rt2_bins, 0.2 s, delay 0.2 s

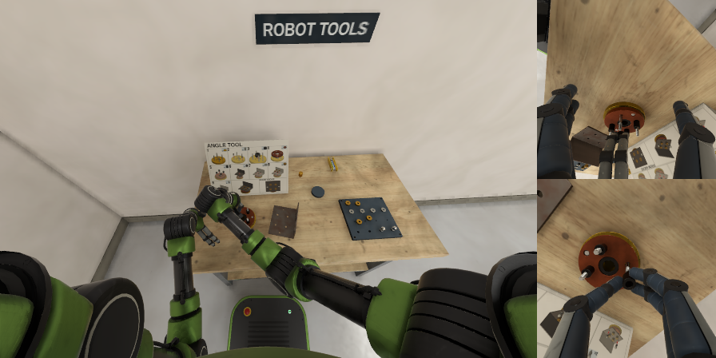R 487 158 93, 0 0 -100, -69 72 0, 7, tips 0 -12 145, 12 12 147, -12 12 146. L 427 263 97, 13 -22 -97, 86 50 0, 126, tips 0 75 145, 12 -74 147, -12 -74 147. Base. Head 0 52. Camera 108 2 846, 62 0 -78, 0 -100 0

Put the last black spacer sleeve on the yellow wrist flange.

0 127 127 127 128 128 128 255 128 128 128 128 128 128 128 128 128 128 128 128 128 128 128 0 128 128 128 128 128 128 128 128 128 128 128 128 128 128
